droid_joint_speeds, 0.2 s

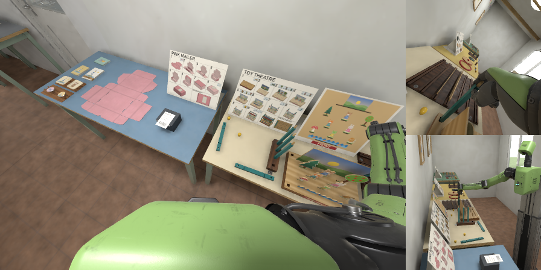R joints 17 58 53 -87 88, 315 -760 1008, -19 -23 -96, -43 -86 29, 13, tips 19 63 113, 23 84 126, 4 98 125, -9 33 67. Torso joints 825. Base. Camera 117 3 1564, 51 2 -86, 3 -100 0

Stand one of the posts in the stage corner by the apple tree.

[0.00, -0.02, -0.03, 0.03, 0.01, 1.00, 0.000, 0.000, 0.000, 0.000, 0.000, 0.000, 0.000, 0.000, 0.000, 0.000, 0.000, 0.000, 0.008, 0.000, 0.000, 0.00]
